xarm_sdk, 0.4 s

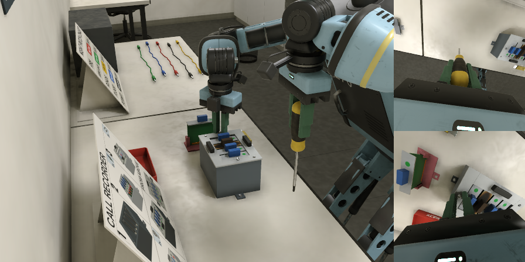R 478 -66 118, 1 -1 -100, -65 76 -1, 15. L 435 313 312, -1 0 -100, 1 -100 0, 29. Base. Camera 794 965 702, -20 -85 -48, -97 25 -4
right.set_servo_cartesian([478.5, -65.5, 118.2, -179.3, -0.1, -139.2])
right.set_gripper_position(116)
left.set_servo_cartesian([435.5, 312.9, 312.2, 180.0, 0.3, 0.6])
left.set_gripper_position(222)
base.move(0.0, 0.0, 0.0)

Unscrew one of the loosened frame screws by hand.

right.set_servo_cartesian([477.9, -66.3, 118.3, -179.3, -0.1, -139.1])
left.set_servo_cartesian([435.4, 312.8, 312.5, 180.0, 0.3, 0.6])
left.set_gripper_position(0)
base.move(0.1, 0.0, 0.0)
